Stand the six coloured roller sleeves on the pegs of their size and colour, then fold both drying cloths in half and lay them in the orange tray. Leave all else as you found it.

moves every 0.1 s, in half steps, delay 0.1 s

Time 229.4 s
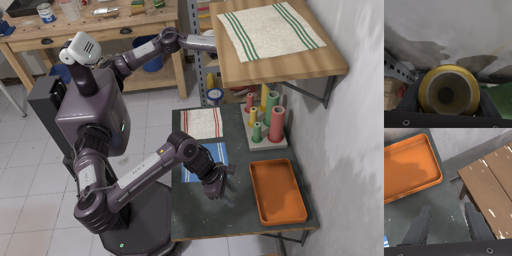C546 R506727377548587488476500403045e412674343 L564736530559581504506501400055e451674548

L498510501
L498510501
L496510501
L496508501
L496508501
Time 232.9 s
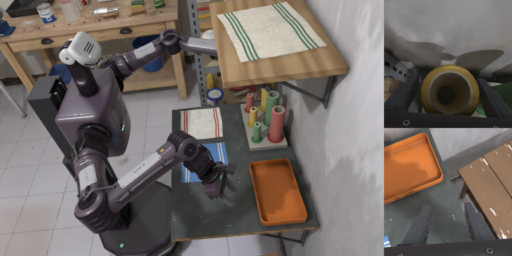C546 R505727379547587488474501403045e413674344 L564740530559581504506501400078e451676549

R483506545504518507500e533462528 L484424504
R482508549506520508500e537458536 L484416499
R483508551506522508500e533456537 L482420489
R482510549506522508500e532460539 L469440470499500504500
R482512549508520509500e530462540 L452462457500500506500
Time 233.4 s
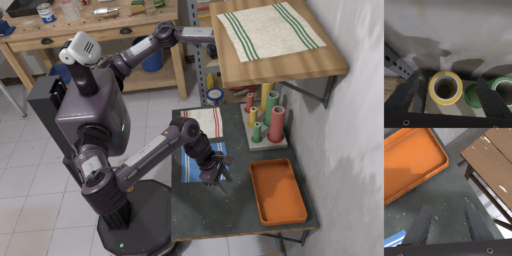C546 R501730391539591485457503410045e419664351 L560720528559581504506500400078e448667549

R482508549508520509500e528462541 L442484450500500506500
R482506549506520508500e529464544 L441500445500500506500
R485508550506520508500e528468546 L440508443500500508500
R487512550506520508500e531478542 L438508440500498508497
R484512547506520508500e531490536 L434510447497492510500
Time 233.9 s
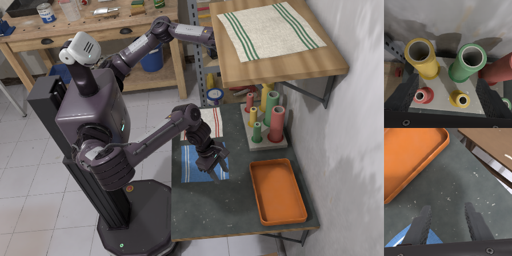C546 R497733404528595484439505421045e426653362 L545718513553584504506500400078e446662550

R480510546508520507500e525488534 L429510458495486509500e493478490
R480508546508520507500e523488536 L428514475493478510497e487468488
R480506548506520508500e524488540 L431516488492472512495e489470486
R484508549506520508500e528494541 L440518497492468512500e492478485
R485510550506520508500e527498537 L447516503493466510497e493482488
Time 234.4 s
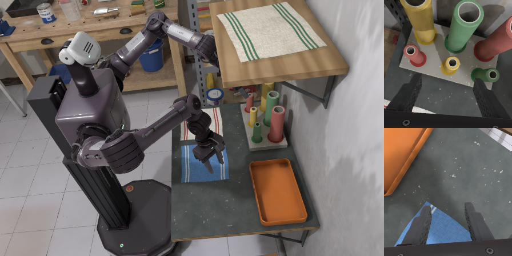C546 R492736418517597486423504436045e434649374 L525723505543590509529496404070e442654549

R485510552508520509500e522496538 L453514505493468510500e495484490
R482510553508520509500e519490541 L453514505493468510497e495486490
R479510550506520508500e520498537 L452512507493468510500e494486492
R479512550507520506500e522508531 L452512507491468510500e492486493
R480516553507520506500 L452514507490468512500e491488495
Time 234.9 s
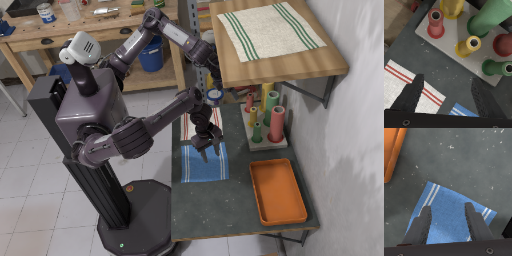C546 R488739431508599489413502451045e438648382 L514726506532594514555494417064e440650548

R482516553507518506500 L453514505493468510495e493488496
R482516553505514504500 L450514506493468510500e492488500
R484516554504512501497 L446512507493468510497e490490505
R487516552504512501497 L444512507493468510500e493498510
R489518551504512501500 L446512507493468510497e492498512
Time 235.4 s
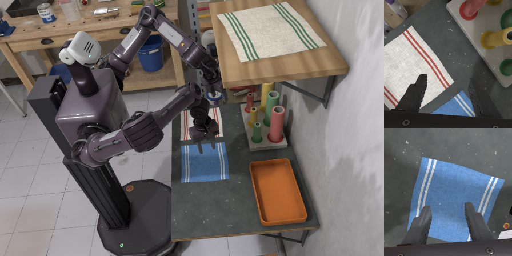C546 R484744446503600493407500464045e444651390 L501730507518597514578494438056e436646549

R491518552502510501500 L448514508491468510500e493502517
R491516552502510501500 L448516506491468510497e492502519
R489518551504510501500 L450518508493468508500e494506521
R489520551504510499500 L451520511493468508497e497514526
R489522551502510499500 L456524516492466506500
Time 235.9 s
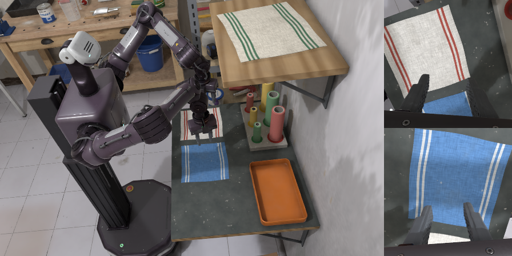C546 R481750462502600495403500475042e450656401 L486736510505599510595498468047e433647556

R491522552502510501500 L458528523493466504500
R491522552502510501500 L461532526493468504500
R490522549504510501500 L465532527495466503496
R490520547504510499500 L466532530496466501500
R488520547502510499500 L466532530496466501500
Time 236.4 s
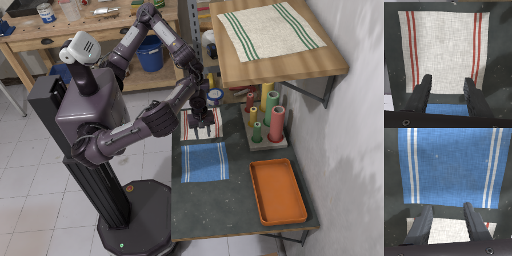C546 R479756475500600497401500484042e453660410 L477744517501600505600500498043e430653566

R490520549502510501500 L469540535494466500500
R492520550504512501500 L474550538494468500497e481534538
R492518550504512501500 L489560536496476499500
R489516545502510499500 L501564532500486500500
R491514531502506499500 L506550523500494500500
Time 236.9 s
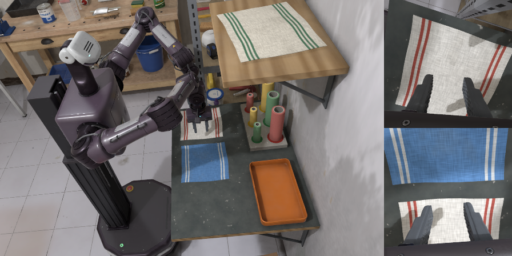C546 R477761489500600499400500495042e454667421 L471758527500600500597500525040e424662578

R495508517502504501500 L508530515500498500500
R496502507
R496500501 L500500500
Re496494505
hold
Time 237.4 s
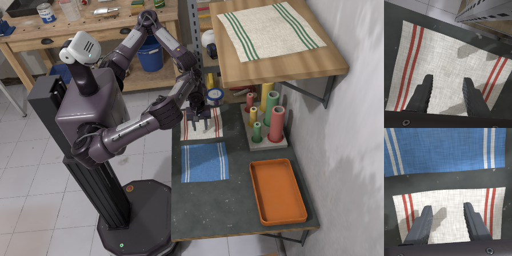C546 R476763493500600500400500497042e454669426 L473764530499600500596500527040e425666579

hold
hold
hold
R497498495 L499498496
R498500493
L497498495
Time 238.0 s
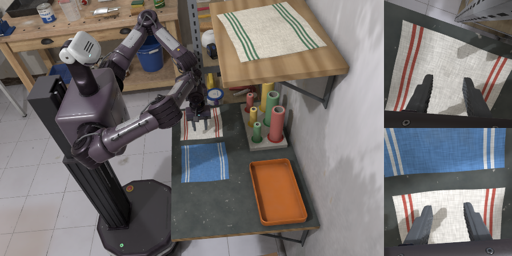C546 R476763492500600500400500497042e454668426 L473764530500600500596500527040e425666579

hold
R499498498
hold
R498500499 L500500500
R499506502 L502506501
R498514506 L503514503e508516502
R497524510 L504522507e509526505
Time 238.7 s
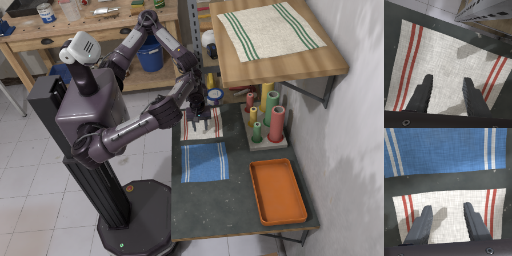C546 R476764492500600500400500497042e454669426 L473764530500600500596500527040e426666579

R496530513 L505526510
R497532512 L508528509
R497530510 L507528504
R499532504 L502530501e510524501
R498530501 L500526500e507530504
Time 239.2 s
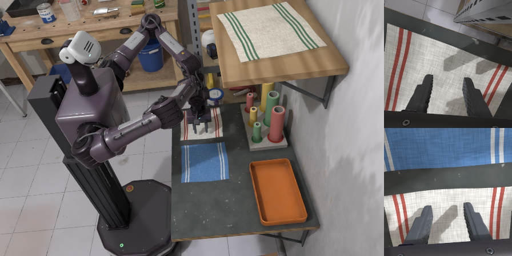C546 R476772496500600500400500497042e455674430 L475772532499600500596501527040e428672579

R496520501 L498518501
R496510501 L498510499
hold
hold
hold
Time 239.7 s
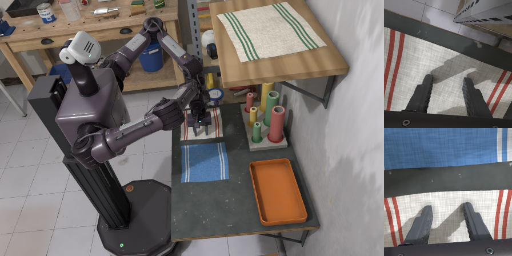C546 R476777497500600500400500497042e455677432 L476777532499600500596500527040e429676580

R499500498 L498498499
R499502498 L498502499
R499504498 L498504499
R499504498 L498504499
R499504498500500500497 L499504498
L499504498
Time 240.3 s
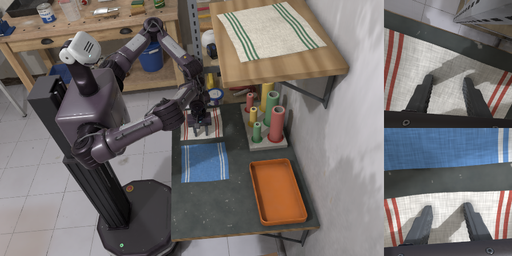C546 R476778497500600500400500497042e455677432 L475778532500600500596500527040e429676580

L501504498
R499506498500500500508 L498506499
hold
hold
R499504498500500500514
